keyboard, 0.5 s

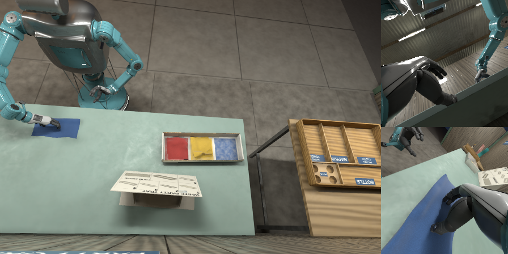R -702 1261 548, 0 100 0, 100 0 -1, 70, tips 15 5 124, 21 89 125, 4 89 126. L -506 1287 781, -38 -9 -92, 0 100 -9, 60, tips 15 -9 124, 21 -84 125, 4 -84 126. Base. Camera 2076, 11 90 42, 99 -13 0

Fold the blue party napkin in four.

R> f1 w9 e5 middle 0 1 -1 L> x1
